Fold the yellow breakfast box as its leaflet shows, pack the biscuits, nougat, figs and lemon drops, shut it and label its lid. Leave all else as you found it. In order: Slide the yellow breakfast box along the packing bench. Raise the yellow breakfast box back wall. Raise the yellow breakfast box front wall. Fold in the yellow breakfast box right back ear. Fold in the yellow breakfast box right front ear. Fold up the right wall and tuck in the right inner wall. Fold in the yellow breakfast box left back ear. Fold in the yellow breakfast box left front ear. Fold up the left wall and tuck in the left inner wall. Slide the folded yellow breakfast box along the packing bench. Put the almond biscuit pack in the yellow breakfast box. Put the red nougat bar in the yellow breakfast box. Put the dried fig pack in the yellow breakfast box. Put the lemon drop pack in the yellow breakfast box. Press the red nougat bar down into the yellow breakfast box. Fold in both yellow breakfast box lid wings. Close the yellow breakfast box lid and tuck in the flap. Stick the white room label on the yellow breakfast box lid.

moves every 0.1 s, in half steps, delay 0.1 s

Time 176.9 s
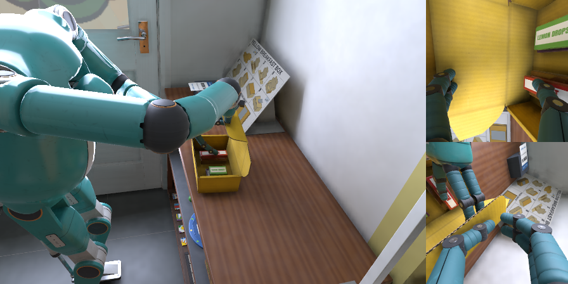C537 R527632475515567573513425565008t500488645i512513646m488514646e487577366 L524661474592537492463593498123t500567648i512427647m488427646e421648534

Lt500523490
Rt500493502 Lt500524489
Rt500492503 Lt500524488m500501501
Rt500492503 L497518504502500500500t500525488
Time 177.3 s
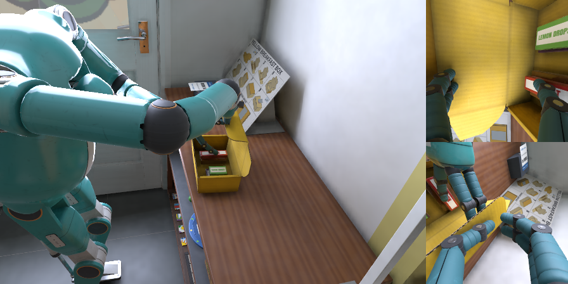C537 R527632475515566573513425565008t500488644i512513646m488514646e487577366 L524661474592537492463593498124t500569647i512427647m488429647e421648534

R500508500t500491503 L491518503504498488500t500525487e480512499
R502510498 L486518502503498480500t500525487m500499500e463522492
R504512499t500492503 L484522501504500476500m500498499e452530486
R504510499t500492503 L484518501504500472500t500525486e448530482
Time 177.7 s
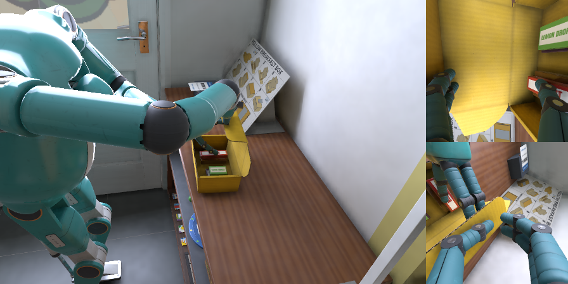C537 R526633475515567573513425565010t500486645i512513646m488514646e487577366 L522660473596528493472596499126t500571647i512427647m488429648e417650533

R504512499t500491503 L484520501507498471500e449528478
R504516501 L488518502506498477500t500525486e459522477
R504528501 L493520503502500488500
R506538501t500490503 L501518504501500496500
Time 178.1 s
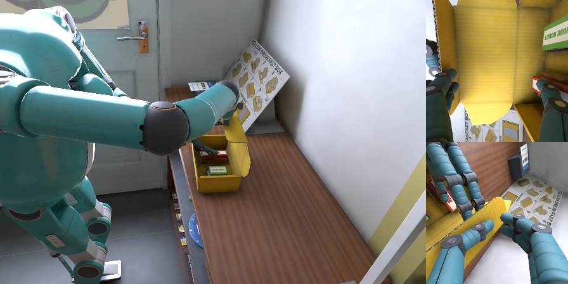C537 R526633475515566573513425565010t500487645i512513646m488514646e487578366 L519659473599508493492600503126t500574645i512429648m488430648e408655530

R510544502t500487504 L503518505i500495498m500494498
R512544504t500484506 Li500493497m500492497
R508538503t500480507 Lt500525486i500490496m500489496
Rt500477508 Li500487495m500485494
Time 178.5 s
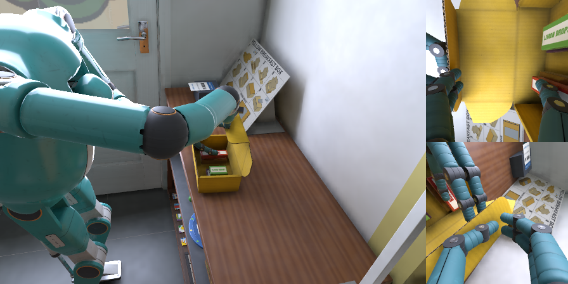C537 R528637474516566573513425565002t500494641i512513646m488514646e487581367 L519660473599507493493600503118t500571646i512436649m488436650e408656529

Rt500474509 Lt500527485i500485495m500483494
Rt500471509 Lt500528484i500483493m500481492
Rt500469509 Lt500529484i500482493m500480492
Rt500467509 Li500481492m500479491
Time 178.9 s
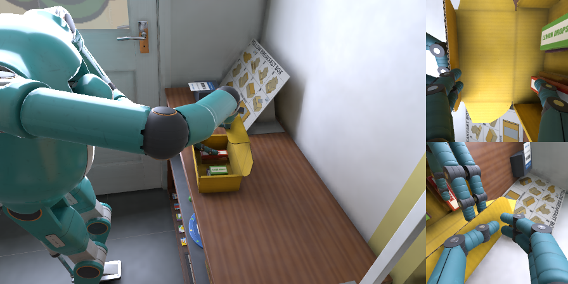C537 R528637474516566573513425565001t500495641i512513646m488514646e487581367 L519660473599508493492600503118t500570647i512435649m488436649e408656529

Rt500465509 Lt500530483i500481492m500478491
Rt500464509 Lt500531482i500480491m500478490
Rt500463509 Li500480491m500477490
Rt500462509 Lt500532480i500480491m500478489
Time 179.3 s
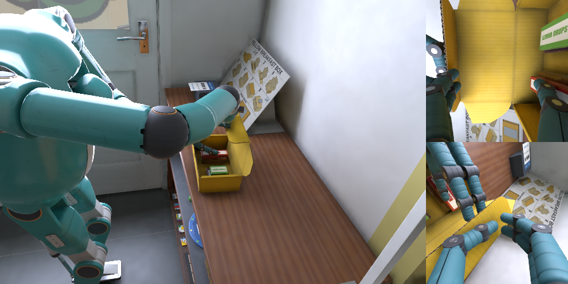C537 R528636475516566574513425565003t500493641i512513646m488514646e487580367 L519660473599508493492600503121t500569648i512432648m488432648e408656529

Rt500461509 Lt500533480i500480491m500478489
Rt500460508 Li500480491m500478489
Rt500459508 Li500502499m500502499
Rt500459507 Li500506501m500509502
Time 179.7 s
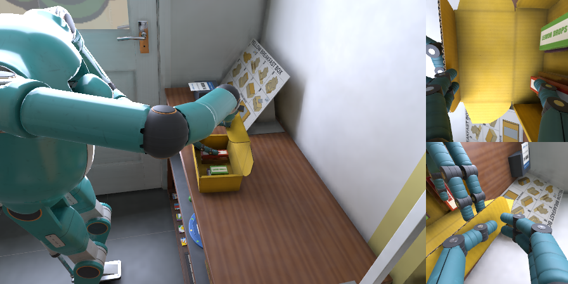C537 R528635475516566574512424564005t500492643i512513646m488514646e487580367 L519660473599508493492600503123t500570647i512429647m488430647e408656529

Rt500458507 Li500504500m500506501
Rt500459506 Lt500530482i500493498m500494499
Lt500530481i500489497m500490498
Rt500461505 Li500491498m500492498
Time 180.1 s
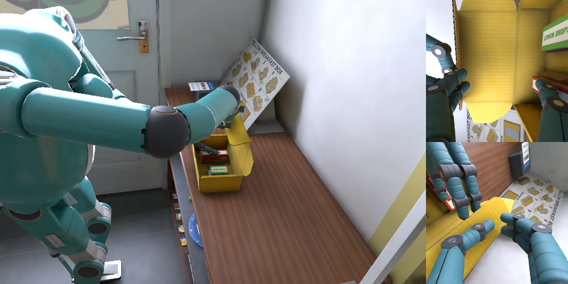C537 R528636475516565574512424564009t500487644i512513646m488514646e487581367 L519660473600506493494600503109t500572646i512445650m488447651e408656529

Lt500530482i500493498m500494499
Rt500462505
Rt500463505
Rt500464505
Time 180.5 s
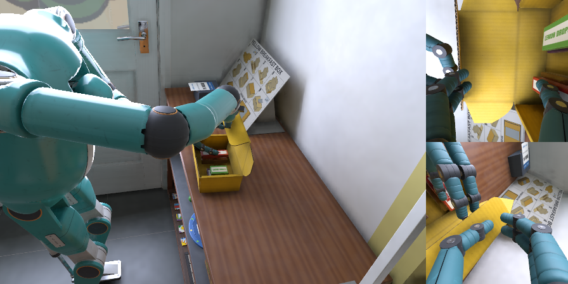C537 R528636476516565574512424564011t500486644i512513646m488514646e487581367 L519659473600505493495600503107t500573646i512447649m488450651e407656529

hold
hold
R499532494t500465505 L490508500t500501498i500496497m500490496
R499526496497500504500 L480498499t500489499i500503497m500496495
R502516498 L476484498m500498496
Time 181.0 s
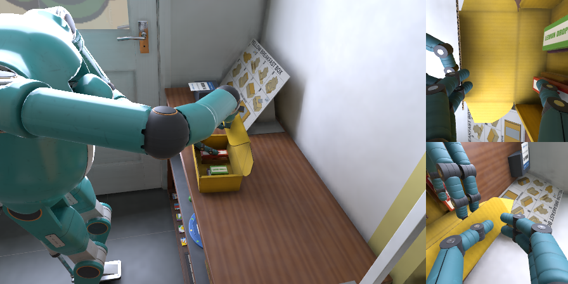C537 R528637475516566574512424564015t500482646i512514646m488514646e487581367 L518659473600505493495600503108t500573646i512447649m488450650e407656529

R505486505503500496500t500496500 L474464500t500486500i500510499m500507498
R501486504t500509500 L471452501t500487500i500512500m500511500
R498498502t500510499i500499500m500499500 L470452509t500487500i500512500m500512500e494488523
R500510500t500495496i500497499m500497499 L465464543t500489500i500512500m500512500e476480549
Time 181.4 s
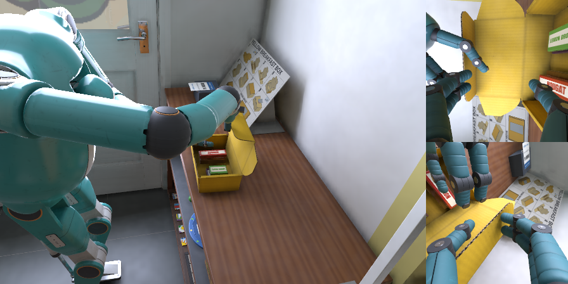C537 R528636476516565574512424564040t500457650i512514646m488514646e487581367 L513652473600506493494600503088t500558646i512455646m488452646e405656532

R502522498497500504500t500493496 L456480574t500491500i500505500m500511500e448472569
R504528499 L447488589t500492500i500505500m500505500e433464576
R506526499497500504500t500498499 L450488583t500491500m500505500e432460570
R504522499 L472496550t500490500e457474540
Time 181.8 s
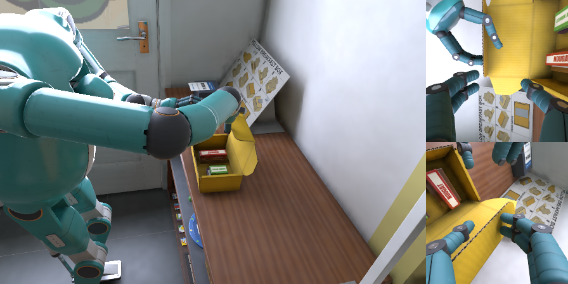C537 R529638476516566573513425565041t500454646i512513646m488511645e487582368 L503644487600506493494600503064t500546646i512465647m488464647e395649546

Lt500498500i500502500e486492512
Lt500491499i500508499m500509499
L500506500t500498500i500501500m500501500
Ri500499500 Lt500491499i500505499m500505499
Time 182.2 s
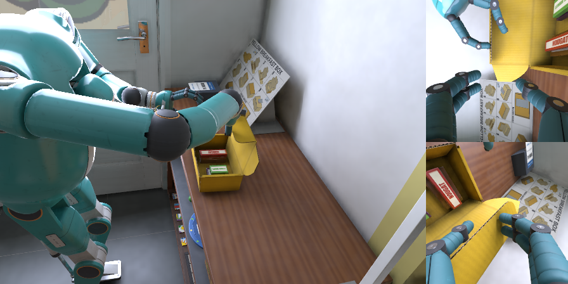C537 R530640475515566573513425565042t500454646i512511645m488514646e487583368 L500643493600506493494600503053t500538645i512468646m488468647e390646551

Lt500499500i500496500m500496500
hold
hold
L502506500
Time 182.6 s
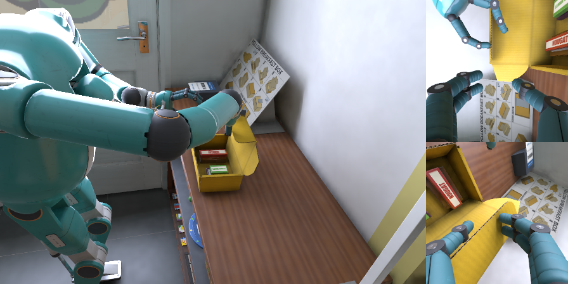C537 R530640475515567573513425565041t500454646i512511645m488514646e487583368 L499643493600506493494600503047t500533645i512469646m488469646e390646551

L502508500
hold
hold
hold
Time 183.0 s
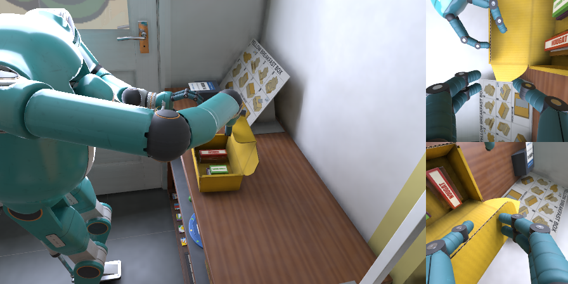C537 R530640475515566573513425565041t500454646i512511645m488514646e487583368 L500644493600506493494600503050t500534645i512467646m488467646e390646551

hold
hold
hold
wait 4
L500502502
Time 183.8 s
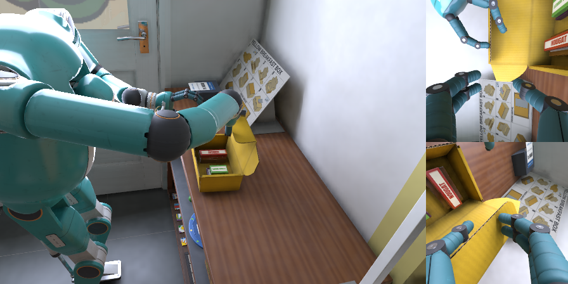C537 R530640475515566573513425565041t500454646i512510645m488514646e487583368 L500644493600507493494600503050t500534645i512467646m488467646e390646551

hold
hold
hold
hold
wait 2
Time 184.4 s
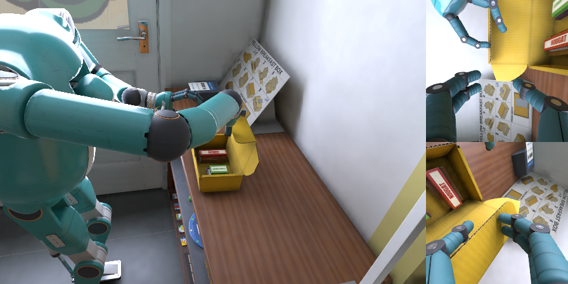C537 R530640475515566573513425565041t500454646i512510645m488514646e487583368 L500644494600507493494600503050t500534645i512467646m488467646e390646551

hold
hold
hold
hold
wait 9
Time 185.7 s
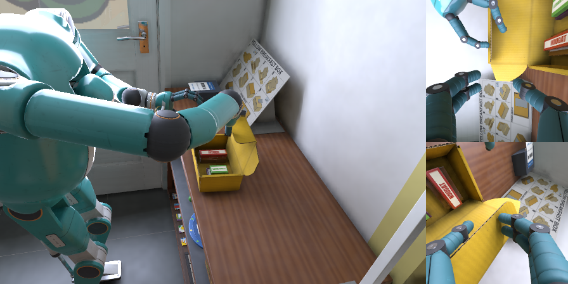C537 R530640475515566573513425565041t500454646i512510645m488514646e487583368 L500644494600507493494600503050t500534645i512467646m488467646e390646551

hold
hold
hold
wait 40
R478496496t500501500i500501500e499478492 L509508508464500512500
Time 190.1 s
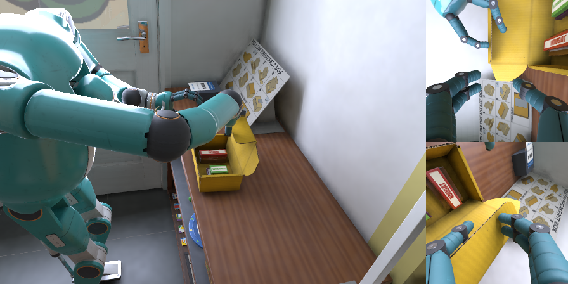C537 R530640475515567573513425565041t500454646i512510645m488514646e487583368 L500644494600507493494600503050t500534645i512467646m488467646e390646551

R455486489t500504500i500507501m500504500 L518514517429500527500
R443474479t500509500i500517501m500514501 L519510521416500529500
R441472466502504500500t500511500i500520501m500519501 L517504521417498527500e501486516
R459482441506514503500i500517500 L517502521417496527500e502486514
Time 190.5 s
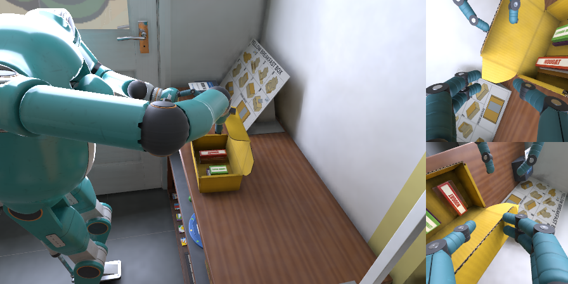C537 R520636472515567573514425565044t500459646i512520646m488520646e486576364 L503647497597520487476586454050t500534645i512467646m488467646e390645552

R479498416511524506500i500510500m500509500 L517500521415494527500e500490510
R487512403515532507500i500504500e459538392 L515502519415492525500e495498503
R488520397515536508500e446578382 L513504518413490522500e492502499
R496516398517538507500e434576392 L513500518414490520500e490504496
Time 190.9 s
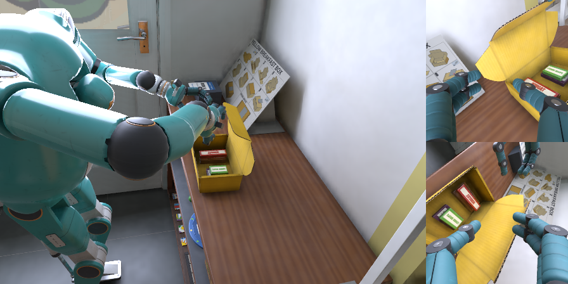C537 R515637453528561574529421554050t500465646i512533647m488533647e480573346 L507648501593527476467534412050t500534645i512467646m488467646e390643555

R499514407521538509500e430566406 L513500518420492519500
R503514421529542521500 L506502511451494512500
R510514439540544531500 L501502504485498504500
R515512460547542536500
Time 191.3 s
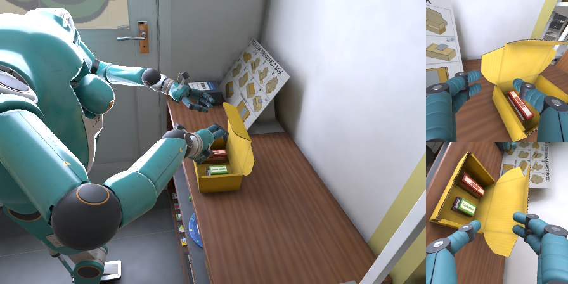C537 R515639434544551573551418526050t500465646i512533647m488533647e465589325 L508647504592525469471487405050t500534645i512467646m488467646e388644554

R514516478550540539500
R512516486552540541500
R512514486550540541500
R512514486550540541500
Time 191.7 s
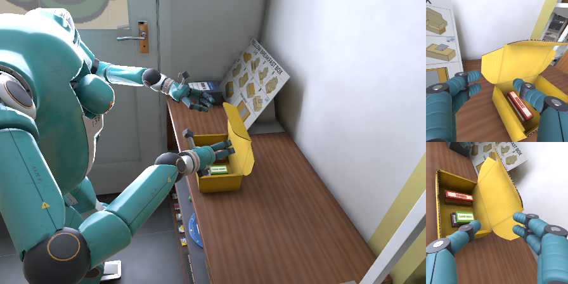C537 R518641429554537575574437478050t500465646i512533647m488533647e452608319 L509647504592524468471487405050t500534645i512467646m488467646e388644554

R512516486552540541500
R512514486552540539500
R510514485550542541500
R510516487550542541500
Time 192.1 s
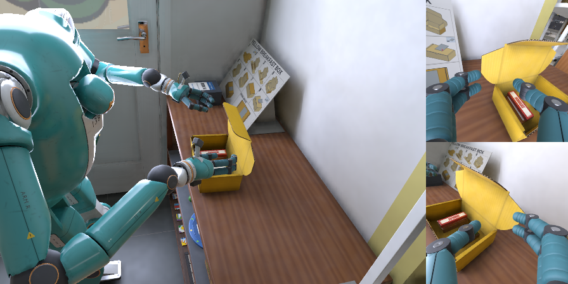C537 R521644425566527570575478437050t500465646i512533647m488533647e438631324 L509647504592524468471487405050t500534645i512467646m488467646e388644554

R508514489547538536500e436584569
R505510493529524523500e462546545
Re487516516
hold
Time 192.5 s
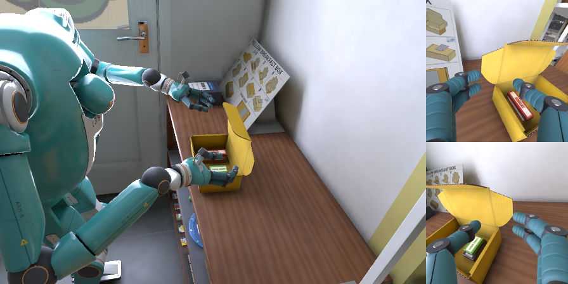C537 R523646423576524561560513421050t500465646i512533647m488533647e426648337 L509647504592524468471487405050t500534645i512467646m488467646e388644554

hold
hold
hold
L500498500
R500498502 L500496500
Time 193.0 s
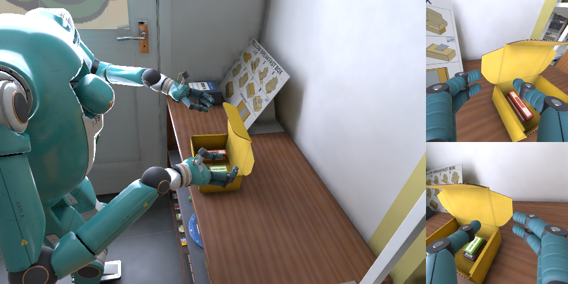C537 R523646423576525561560513421050t500465646i512533647m488533647e426649337 L509647504592524468471487405050t500534645i512467646m488467646e388644554

hold
hold
R538508514502500500500 L540504502498498500500
R574514528 L576508506
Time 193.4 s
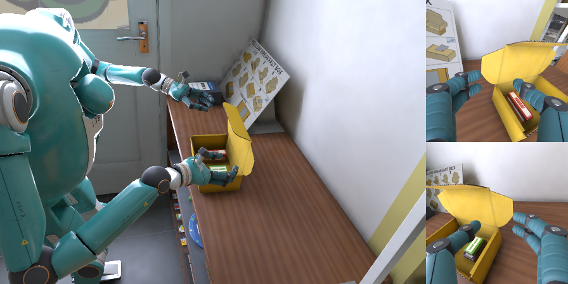C537 R524646423576524561560513421050t500465646i512533647m488533647e426649337 L509647504592524469471487405050t500534645i512467646m488467646e388644554

R578514529 L582510507500498502500
R563510522500502502500 L568510505502496502500
R551506520498504500500 L557506499502494500500
R543502523498506500500 L552506492502494500500
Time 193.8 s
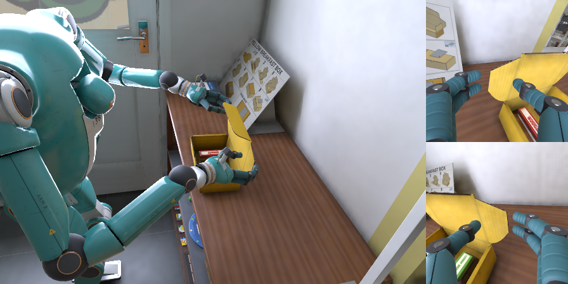C537 R540649429576525560559513420050t500465646i512533647m488533647e439648345 L526649505592525471473487405050t500534645i512467646m488467646e402644551

R525502532498510500500 L538506476502492500500
R506502537496510499500 L522502465504490501500e523530445
R498502524498508500500 L508500475502492500500e512520463
L502498490e504506486
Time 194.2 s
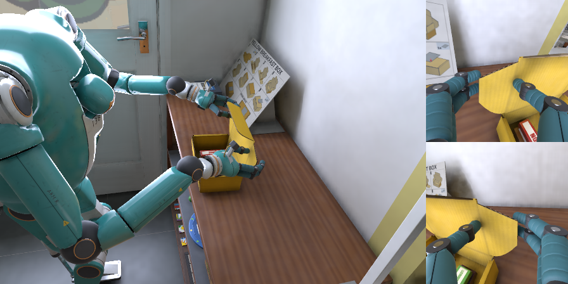C537 R544649436579525555554511417050t500466646i512533647m488533647e442651356 L534650500594525477479488403050t500534645i512467646m488467646e410649542

Le501502496
hold
hold
hold
R500500498
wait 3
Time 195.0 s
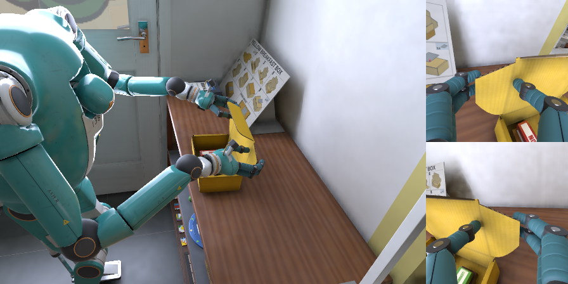C537 R544649436580525554553512416050t500466646i512533647m488533647e441652358 L534650499594525477480488403050t500534645i512467646m488467646e411649540

R493500507496512499500e483516532 L495500491504488501500
R484500512492524499500 L490498484508476501500
R482498511490532498500 L486498484510468502500
R484498512490534498500 L486500486510466502500
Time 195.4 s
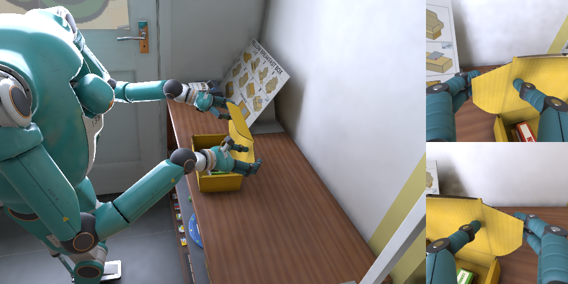C537 R543650437586527544543508410051t500466646i512533647m488534647e437656365 L532650498596527489491492401051t500534645i512467646m488465646e410654532

R486498514492534499500 L490498484510466502500m500501500
R485500516492532499500m500497500 L491498480508466501500t500496500i500503500m500504500e503518403
R485498520490532498500m500496500 L492500476508468501500t500493499i500506499m500507499e505510406
R482496525492530499500m500495499e468496586 L493498470508472501500t500492499i500507499m500509499e504504410
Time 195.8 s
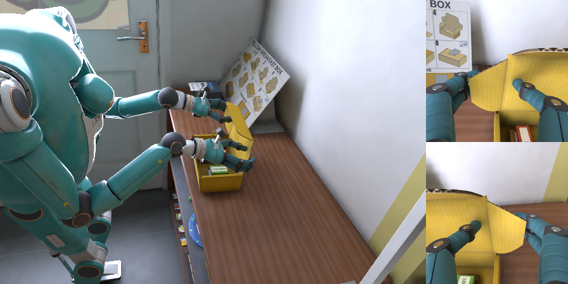C537 R540650438594528520520501402052t500466646i512534647m488537647e428661386 L530650495595528515516499401051t500533645i512466646m488463647e408661510

R476494533496518497500m500494499e482496550 L490494464506482501500t500503500i500500501m500504500e503502432
R472496534498504500500i500498500m500493499e494500509 L488494460502496500500t500506501e498500463
R473498530504488501500e499504480 L488494462496512499500e490504500
R475496528508474501500i500498500m500494499e495508469 L488492464492526499500m500502500
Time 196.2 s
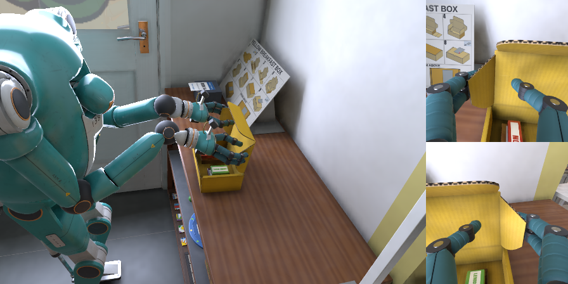C537 R535649444596528510511498401051t500466646i512534647m488535647e424660397 L527649488593528524525502403050t500533645i512466647m488465647e408661497

R480496521510468502500m500494499e501508456 L487494469490532498500m500504500
R485496518510466502500i500497500 L490496474490534496500
R487498518510466502500 L494496475490534496500i500502499
R489500520510468502500 L496496477492530499500i500503499m500504499
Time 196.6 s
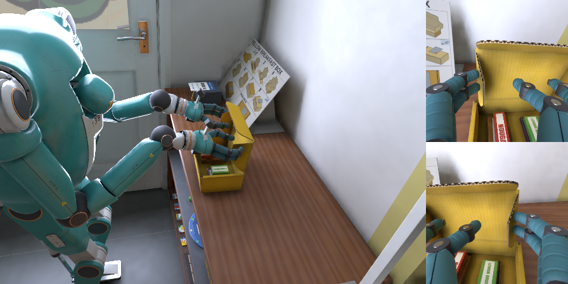C537 R531648449590527534534505406050t500466646i512534647m488532646e425662387 L525648482596527500501494400052t500534645i512464647m488466647e405662506

R492500515506480501500i500496499 L498496486494520499500i500504499m500504499
Rm500498500 Li500505499
L500502498
Rm500499501 Li500505500
